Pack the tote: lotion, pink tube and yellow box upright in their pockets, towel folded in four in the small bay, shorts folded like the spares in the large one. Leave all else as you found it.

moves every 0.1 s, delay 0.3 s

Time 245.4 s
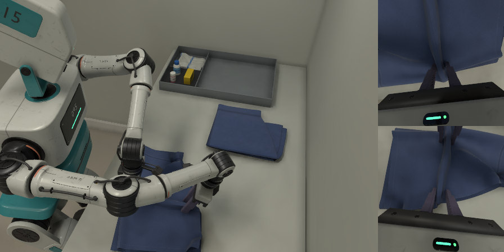C543 R502748415460591506515500599025e464677376 L457749422490599501485500401026e463654490

R500505499499500500496 L500504501500500501495
hold
hold
hold
R500505499500500500494 L499504500501500501495
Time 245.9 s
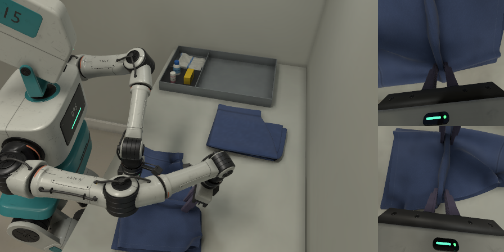C543 R502748415460591506515500599022e464677376 L457749422490600501485500401022e463653490

hold
hold
hold
R500505500500500500495 L499504500500500500494
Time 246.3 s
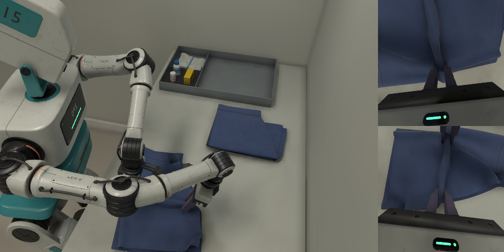C543 R502748415460591506515500599017e464677376 L457749422490599502485500401018e463654490

hold
hold
hold
R500505500500499500495 L499504500500500501494
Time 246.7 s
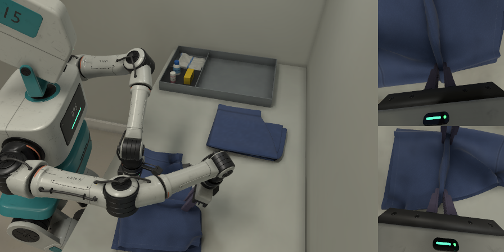C543 R502748415460591506515500599014e464677376 L457749422490600502485500401014e463653490

hold
R500505500500500500500
hold
R500505500500500500494
hold
